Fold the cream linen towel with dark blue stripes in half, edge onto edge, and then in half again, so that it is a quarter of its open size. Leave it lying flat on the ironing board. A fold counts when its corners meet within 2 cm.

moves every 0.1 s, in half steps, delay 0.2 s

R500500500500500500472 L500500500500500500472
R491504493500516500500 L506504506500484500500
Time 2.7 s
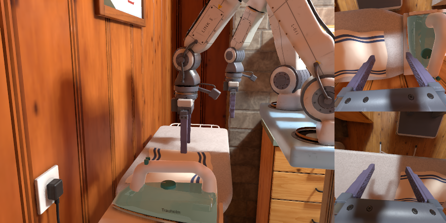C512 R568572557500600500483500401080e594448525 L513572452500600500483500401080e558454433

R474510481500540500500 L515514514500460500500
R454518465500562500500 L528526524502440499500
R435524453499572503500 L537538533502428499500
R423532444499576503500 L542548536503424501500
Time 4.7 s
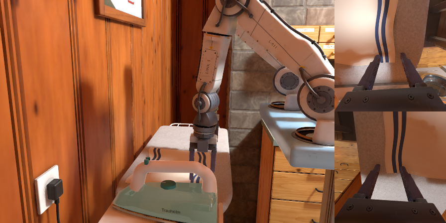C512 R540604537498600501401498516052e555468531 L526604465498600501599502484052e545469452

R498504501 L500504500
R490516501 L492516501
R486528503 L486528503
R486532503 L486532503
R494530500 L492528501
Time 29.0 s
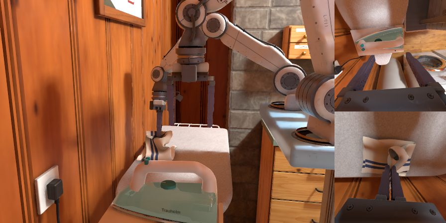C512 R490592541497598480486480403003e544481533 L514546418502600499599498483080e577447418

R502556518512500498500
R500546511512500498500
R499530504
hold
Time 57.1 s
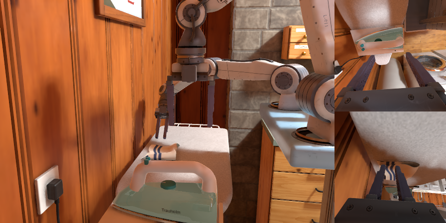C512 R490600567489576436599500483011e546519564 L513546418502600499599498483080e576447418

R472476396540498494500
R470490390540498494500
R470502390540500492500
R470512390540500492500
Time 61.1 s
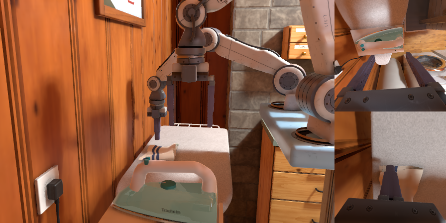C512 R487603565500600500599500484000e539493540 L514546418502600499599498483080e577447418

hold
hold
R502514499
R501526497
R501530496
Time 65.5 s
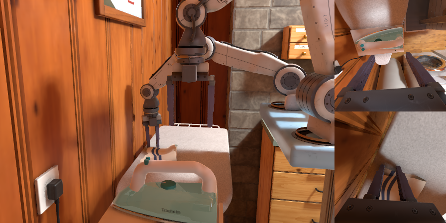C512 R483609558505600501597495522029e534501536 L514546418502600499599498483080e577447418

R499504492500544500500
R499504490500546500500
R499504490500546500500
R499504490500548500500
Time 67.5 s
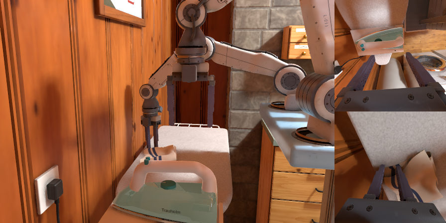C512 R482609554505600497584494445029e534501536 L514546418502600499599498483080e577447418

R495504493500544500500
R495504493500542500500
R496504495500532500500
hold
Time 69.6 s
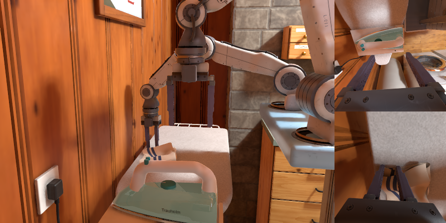C512 R482609555504600499596496473030e534501536 L514546418502600499599498483080e577447418

hold
hold
R505504502502486499500
R505502507502472499500
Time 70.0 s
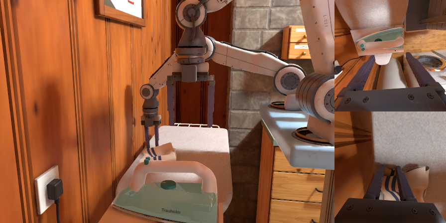C512 R482609555505600499598495479030e534501536 L514546418502600499599498483080e577447418

R505492507500472500500
R505476507500484500500
R509446501501500502500
R516420490502510506531
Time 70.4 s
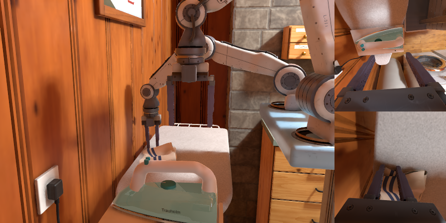C512 R483609556504600500599496491029e534501536 L513546418502600499599498483080e577447418

R525412474501514508500
R532420459500512506500
R527448463499508504500
R515472478
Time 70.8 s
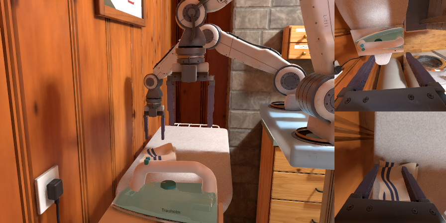C512 R485597554501600500599499486060e538490534 L514546418502600499599498483080e576447418

R506490492500502500500
R501498497
hold
hold
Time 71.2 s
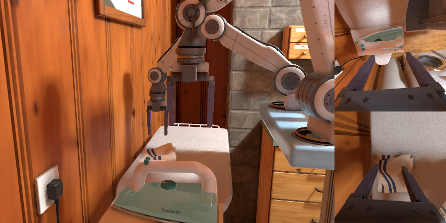C512 R488592550500600500599500484060e542482531 L513546418502600499599498483080e576447418

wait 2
R488510496500500500460
R475520490500500500460
R469536485500500500460
R473548484500500500480
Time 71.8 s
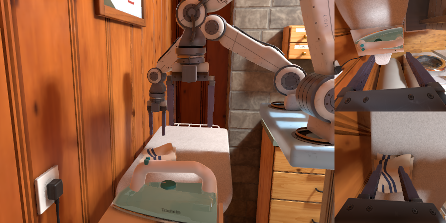C512 R487593550500600500599500484027e542483531 L514546418502600499599498483080e577447418

R483558487
R490562491
R496556495
R499546498
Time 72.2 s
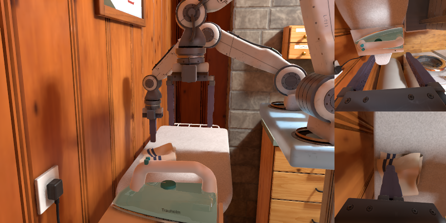C512 R483600547500600500599500484000e538489531 L513546418502600499599498483080e577447418

R500530500
R501518502
R505508507
R508504512
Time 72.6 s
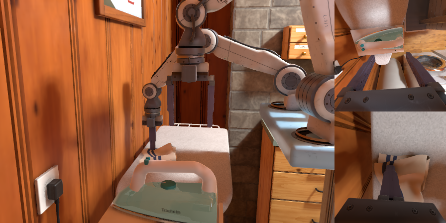C512 R483608547500600500599500484000e535495531 L513546418502600499599498483080e577447418

R512502515
R512500517
R513500519
R511500519
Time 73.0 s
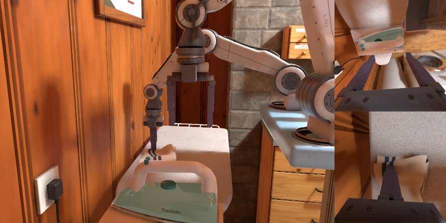C512 R484608549500600500599500484000e535495532 L513546418502600499599498483080e577447418

R510500518
R510500516
R508492512
R506482504
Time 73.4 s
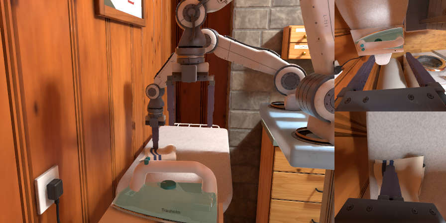C512 R486608552500600500599500484000e536494534 L513546418502600499599498483080e577447418

R503458490
R502436476
R502424459
R504424450
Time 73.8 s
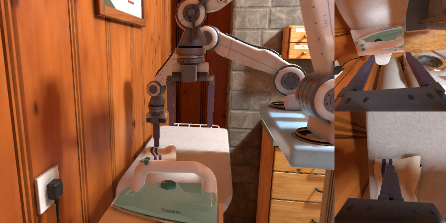C512 R487605552500600500599500484000e537492534 L513546418502600499599498483080e576447418

R502446459
hold
R501490491
hold
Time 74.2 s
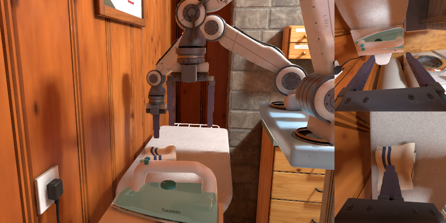C512 R487593545500600500599501484000e541483529 L514546418502600499599498483080e576447418

hold
hold
R525500504
R552502509
R586502516
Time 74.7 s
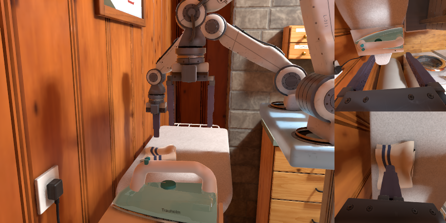C512 R487593544500600500599500484000e541482528 L513546418502600499599498483080e577447418

R607506520
R613522519
R606540518
R574558512
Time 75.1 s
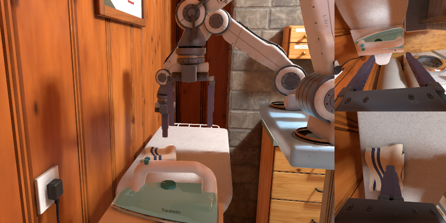C512 R498593546500600500599500484000e546476530 L513546418502600499599498483080e576447418

R541564507
R508552504
R489532504
R479514505
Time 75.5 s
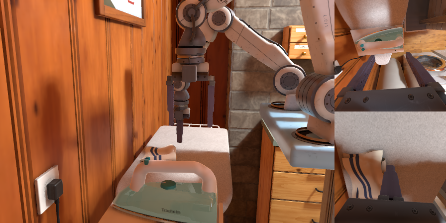C512 R512601549500600500599500484000e549475533 L514546418502600499599498483080e576447418

R477510506
R477510506
R480510505
R483510506
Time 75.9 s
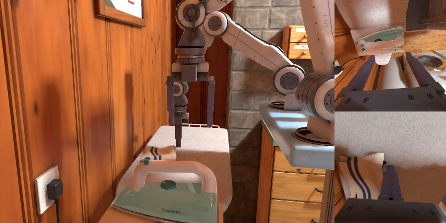C512 R510605550500600500599500484000e546479535 L513546418502600499599498483080e577447418

R485508505
R491506503
hold
hold
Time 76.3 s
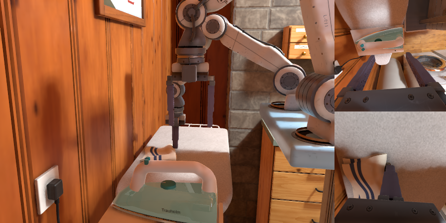C512 R507607550500600500599500484000e544482535 L514546418502600499599498483080e577447418

hold
R502490499
R506476498
R509450495
R503428490
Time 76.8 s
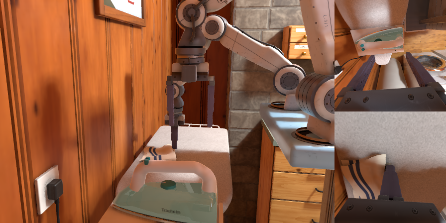C512 R506607551500600500599500484000e544482535 L513546418502600499599498483080e577447418

R471424483
R432434475
R403462471
R396486471
